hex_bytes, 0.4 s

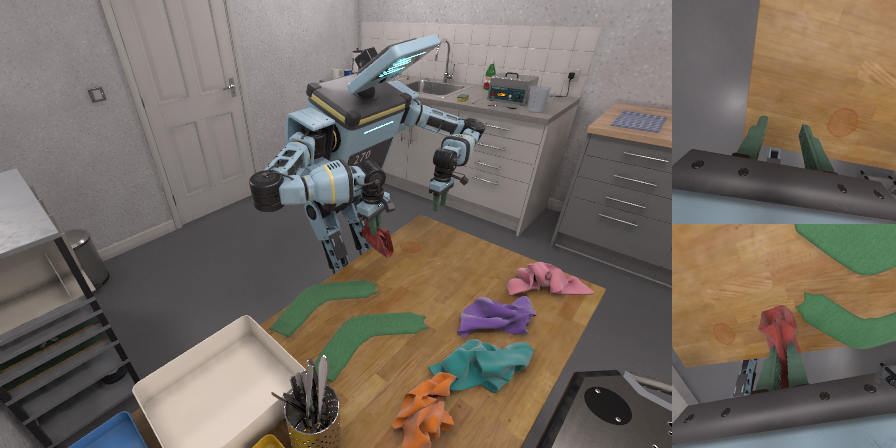R 103 681 1017, 8 99 8, -69 11 -71, 10. L 391 768 1301, 1 100 0, -70 0 -71, 45. Base. Camera 1651, -2 54 84, 100 4 0

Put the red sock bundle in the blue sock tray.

767C1374F83180C80BF40800800800800800800983800800800
